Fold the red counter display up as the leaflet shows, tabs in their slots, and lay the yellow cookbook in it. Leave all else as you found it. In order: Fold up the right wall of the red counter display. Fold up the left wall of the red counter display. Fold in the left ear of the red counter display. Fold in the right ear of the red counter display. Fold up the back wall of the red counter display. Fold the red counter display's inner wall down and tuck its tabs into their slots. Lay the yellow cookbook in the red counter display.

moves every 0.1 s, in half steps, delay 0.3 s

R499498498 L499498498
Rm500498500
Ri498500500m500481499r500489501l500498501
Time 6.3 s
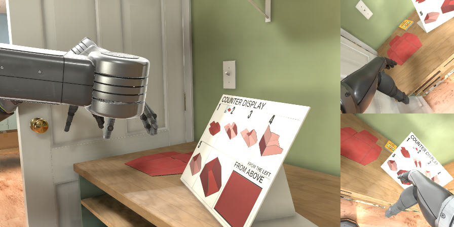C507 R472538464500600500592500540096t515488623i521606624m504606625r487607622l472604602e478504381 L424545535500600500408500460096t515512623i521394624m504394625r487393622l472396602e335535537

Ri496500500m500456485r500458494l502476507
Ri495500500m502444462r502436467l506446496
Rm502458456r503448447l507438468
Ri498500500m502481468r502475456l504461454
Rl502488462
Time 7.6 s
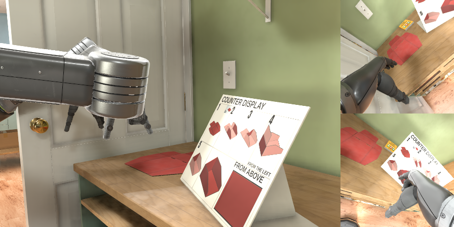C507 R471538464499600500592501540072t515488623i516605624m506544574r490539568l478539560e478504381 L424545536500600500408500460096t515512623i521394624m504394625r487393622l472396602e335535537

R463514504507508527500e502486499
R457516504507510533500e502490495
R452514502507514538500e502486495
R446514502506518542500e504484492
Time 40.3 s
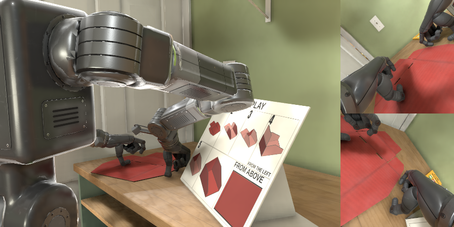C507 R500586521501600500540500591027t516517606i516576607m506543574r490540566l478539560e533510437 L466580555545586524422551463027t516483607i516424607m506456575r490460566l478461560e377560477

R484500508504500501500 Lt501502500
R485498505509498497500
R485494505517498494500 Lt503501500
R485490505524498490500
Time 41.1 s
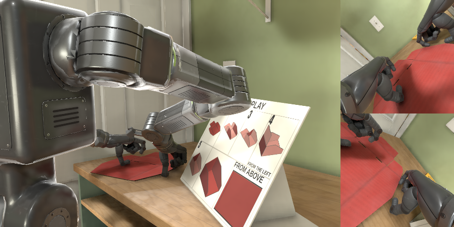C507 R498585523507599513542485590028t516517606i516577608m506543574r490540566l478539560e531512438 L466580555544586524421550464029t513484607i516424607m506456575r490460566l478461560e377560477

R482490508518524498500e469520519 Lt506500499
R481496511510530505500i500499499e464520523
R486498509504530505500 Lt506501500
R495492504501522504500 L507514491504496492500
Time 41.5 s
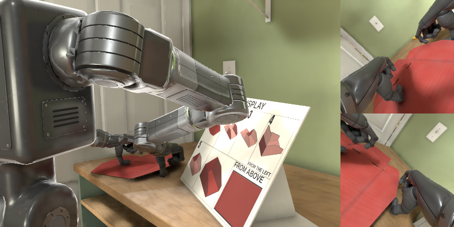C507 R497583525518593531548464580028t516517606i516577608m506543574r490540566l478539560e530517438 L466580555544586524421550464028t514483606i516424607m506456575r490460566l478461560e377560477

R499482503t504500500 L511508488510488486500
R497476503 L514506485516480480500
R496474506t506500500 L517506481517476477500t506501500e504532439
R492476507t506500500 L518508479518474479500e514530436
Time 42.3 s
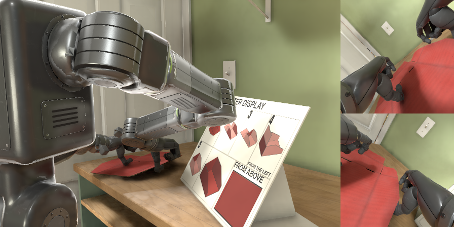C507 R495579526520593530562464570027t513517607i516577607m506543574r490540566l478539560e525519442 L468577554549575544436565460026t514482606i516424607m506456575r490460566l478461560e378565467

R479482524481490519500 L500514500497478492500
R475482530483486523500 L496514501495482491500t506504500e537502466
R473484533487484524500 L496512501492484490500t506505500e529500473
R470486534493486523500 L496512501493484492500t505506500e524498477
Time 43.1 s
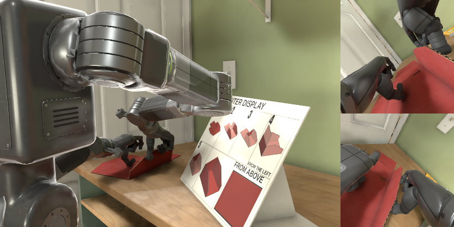C507 R486574534495599516556489582027t519518606i516576607m506543574r490540566l478539560e523514444 L468577554542573555455569443025t518481607i516424607m506456575r490460566l478461560e397569449

R464514532505498509500t501499500 L501514496
R473512524 Lt502507499
R483508512t501499500
R489490506505498496500t501499500 Lt501507499
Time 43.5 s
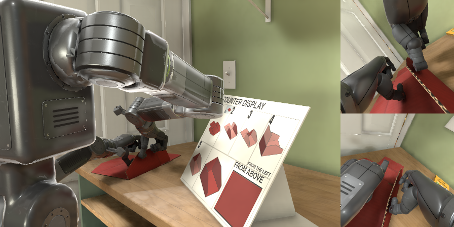C507 R479574541486597519554491584027t517518606i516576607m506543574r490540566l478539560e519516447 L468577555541572556458569441026t518481607i516424607m506456575r490460566l478461560e400568447

R490464508510492492500t501500500e504480505
R498444505514486485500e517466500 L496506499496502501500t501507499
R515436499514482480500 L485492505491504503500e482500521
R521452495515480478500 L467484516484508508500t500507498e459500546
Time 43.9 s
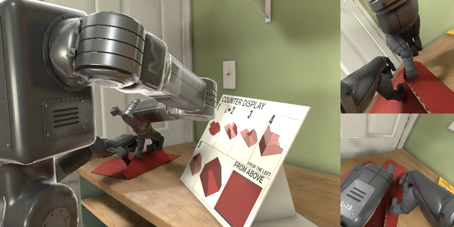C507 R475574544486597522553489584027t517517606i516576607m506543574r490540566l478539560e515517449 L468577555541572556458569441027t518482607i516424607m506456575r490460566l478461560e400568447

R515476499517478477500t499500500 L450482526479510512500t499503498e432498572
R505498502518478479500 L435486533474510516500t498498498e412488592
R502510506517480481500 L427492534471510519500t498496499e402474600
R499512504514482485500 L430494531471510521500e415464591
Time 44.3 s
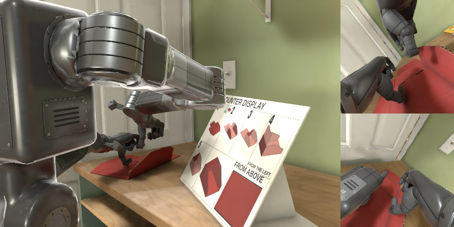C507 R478564544495595530539474588027t517517606i516576607m506543574r490540566l478539560e520510448 L464576557539578548453562437032t518487608i516424607m506456575r490460566l478461560e396568451

R499514503512484487500 L438498524474510522500
R499518498513488489500 L449502518476510523500
R501522497511490490500 L455506516477508525500
R499524498511490490500 L459508516479508524500
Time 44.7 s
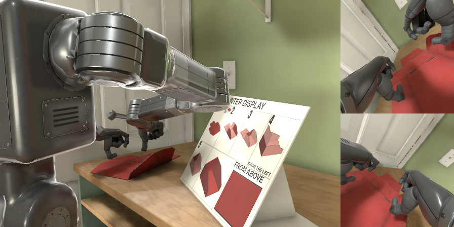C507 R478565546503591540522460589027t517517606i516576607m506543574r490540566l478539560e522511446 L449575563531591529441542431028t516483607i516424607m506456575r490460566l478461560e379564470

R497528499510490492500 L463514515479506524500
R497532497508492493500 L466518512481506526500
R499534496507494495500 L470520506481506526500
R499526496 L480516503486504520500
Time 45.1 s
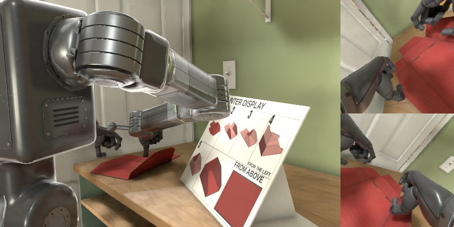C507 R478570547506588548512452587027t517517606i516576607m506543574r490540566l478539560e522516445 L440578566516598512432520429028t516483607i516424607m506456575r490460566l478461560e374557481

R499514496502498499500 L491508499493502511500
hold
hold
R501496497 L501496497
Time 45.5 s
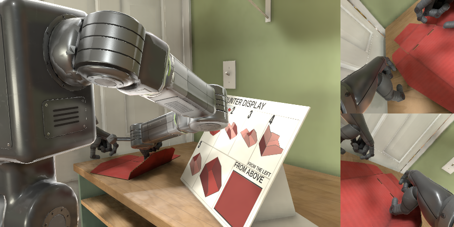C507 R478576547506586551508448585027t517517606i516576607m506543574r490540566l478539560e521522443 L434582567501600500428501430028t516483607i516424607m506456575r490460566l478461560e374552488

hold
hold
R503496497
hold
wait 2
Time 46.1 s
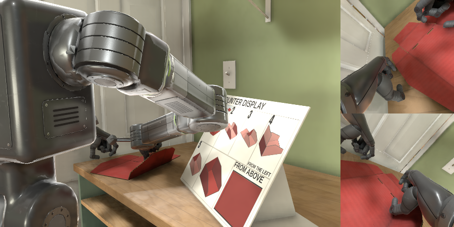C507 R478577547506586551507448585027t517517606i516576607m506543574r490540566l478539560e520522443 L434582567500600500428500431028t516483607i516424607m506456575r490460566l478461560e374551488

R496510499500498500500e495500504 L491508499500496500500
R492522503500494500500 L485520499500492500500
R494526502 L489524498
R497520499 L499516496
R499512498 L507508491
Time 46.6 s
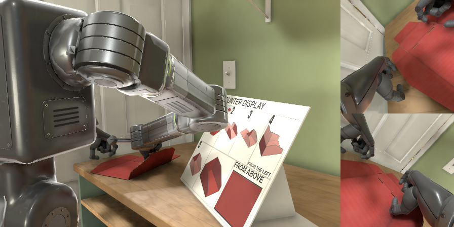C507 R477578547506586551506448585027t517517606i516576607m506543574r490540566l478539560e520522443 L433583567500600500429500429028t516483607i516424607m506456575r490460566l478461560e374551488

L513504489
R500512500 L517502488
R498512501 L518502490
Rt501499500 L516502490i500499501
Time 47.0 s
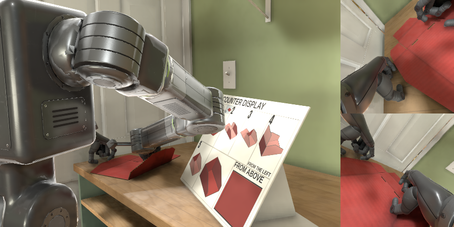C507 R476580547505586551505449586026t515518606i516576607m506543574r490540566l478539560e519523443 L432586566500600500430500428027t516483607i516424607m506456575r490460566l478461560e373553486

R500510500t502499500 L514500491503500497500
Rt503499500 L513496489509502490500
Rt504499500 L513492489516502484500
Rt505499500 L514488491522502478500
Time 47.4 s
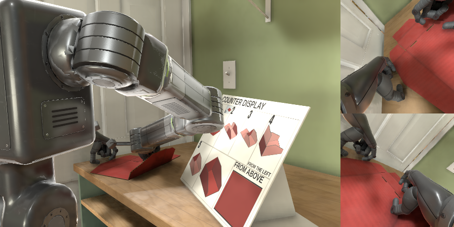C507 R476580548505586550505450586027t514518606i516576607m506543574r490540566l478539560e518523444 L434586566500600501431501427027t516483607i516425607m506456575r490460566l478461560e374553486

L514486491526500476500
Rt506499500 L513486489526494476500
L515486488524488477500i500501499
L517490488515480482500
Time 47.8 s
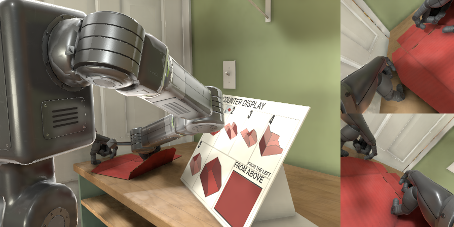C507 R476580548505587550504450586028t514517606i516576607m506543574r490540566l478539560e519523444 L435585565512598513433518428028t516483607i516423608m506456575r490460566l478461560e371557481

Rt506500500 L519494489504472488500
Rt507500500 L518496490499470492500e543518466
R496510499505502502500 L516496490498474494500e529510479
R492508501514508497500t507500500 L510488492499484498500i500503499e505500496
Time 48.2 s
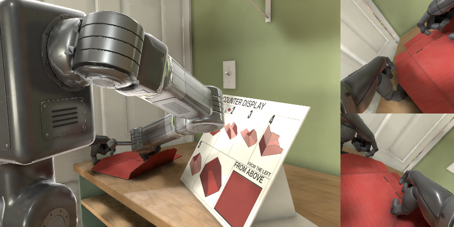C507 R477580548505587550504450586028t514517607i516576607m506543574r490540566l478539560e519523444 L437583565522594528445535424028t516483607i516422608m506456575r490460566l478461560e371563471

R488504502523516494500 L507480495t500499500i500501500e491496510
R482502504526524491500 L507476495t501497499i500503499m500500499r500500499l501500499e488492515
R479504505526526491500 L509478495t502494499i501505499m500500497r500500497l501500497e490494514
R477506508525528491500 L513478493498502501500t502494499i501506498
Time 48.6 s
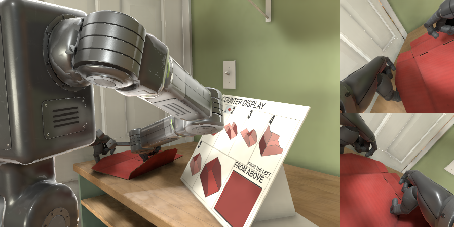C507 R477579548508584553506446584027t516517607i516576607m506543574r490540566l478539560e518524444 L438581564520593530460536416029t514483607i516422608m506456575r490460566l478461560e376565467

R479508507521528493500 L514480493494502502500m500500497r500500497
R486510503516528498500t508498500 L519480493489502504500t502497500m500500497r500500497l501500498
R496512499511526502500t508497500 L525480491483504506500t502499500i500502500m500500497l500500498
R505510496508524504500t507495500e459528497 L530482489478510510500t502500500m500500497r500500497l500500498
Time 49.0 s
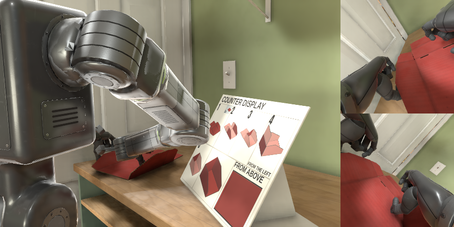C507 R474577550524575562515434574025t515519606i516576607m506543574r490540566l478539560e510530445 L438578564520593530459535416024t514480606i516424607m506456572r490460564l479460557e374564469

R504508494506520506500t506495500e465526495 L534482488474514509500t502504500i500497501m500500505r500500502l500500502
R506508494507518508500t505494500e471522495 L539486484472516505500t502504500i499496502r500500503
R506508494507518508500t504494500 L546488480473516501500
R506508494506516506500t504494500 L547490477478514497500t503502500r500500502l500500502
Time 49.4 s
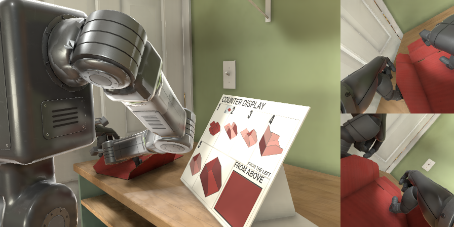C507 R474577550533572561527431567025t518520606i516576607m506543574r490540566l478539560e501535446 L442575562516597518454523415023t513480607i517427606m506456568r490460561l479460555e377562474

R504508492506514504500t503494499 L549490477485510493500t504501499i500499500r500500502l500500502
Rt502493499 L549496477488508489500e515492507
Rt501493499 L551502476490506489500t504501500e505492509
L547510477493504492500t504501499i500501499e506496504
